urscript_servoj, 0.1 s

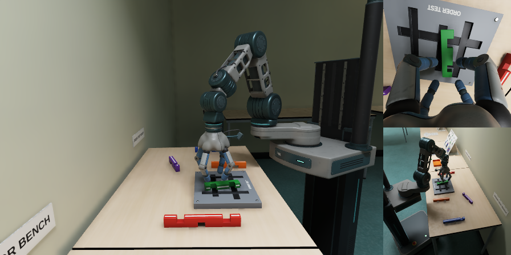R joints 31 -48 16 124 1 40 -12, 508 3 79, 0 -1 -100, 88 47 0, 64, tips 0 -42 158, 41 0 157, 0 42 157, -41 0 157. Torso joints 525. Base. Camera 896 685 409, -40 -89 -20, -91 41 -3
servoj([0.5393, -0.8317, 0.2808, 2.1694, 0.0110, 0.6908, -0.2053])
rq_move(153)
set_thumb([0.000, -0.042, 0.158])
set_index([0.041, 0.000, 0.157])
set_middle([0.000, 0.042, 0.157])
set_ring([-0.041, 0.000, 0.157])
set_torso([0.525])
set_base([0.000, 0.000, 0.0000])

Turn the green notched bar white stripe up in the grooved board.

servoj([0.5390, -0.8316, 0.2889, 2.1715, 0.0108, 0.6804, -0.2049])
set_base([0.000, 0.000, -0.0005])
